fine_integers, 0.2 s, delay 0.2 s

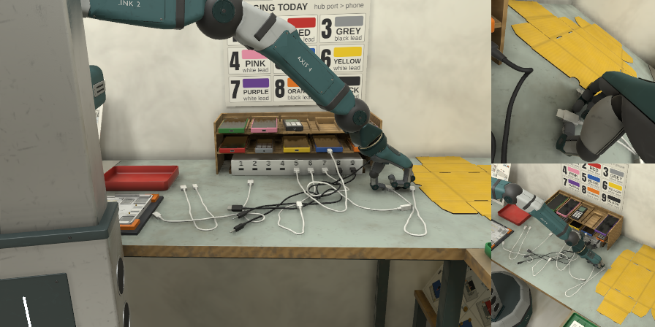R 133 -745 817, 17 -3 -98, -16 -99 0, 10, tips 17 29 106, 17 65 108, 6 43 75. Base. Camera -742 -263 1178, 95 -14 -29, -15 -99 -3
13261,-74457,81696,31055,-2506,2714,1033,1749,2893,10645,1750,6504,10755,624,4349,7459,0,0,0

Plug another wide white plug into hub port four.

13202,-74385,81380,31057,-2506,2714,762,1778,3216,10503,1751,6203,10649,619,4428,7429,0,-1,1
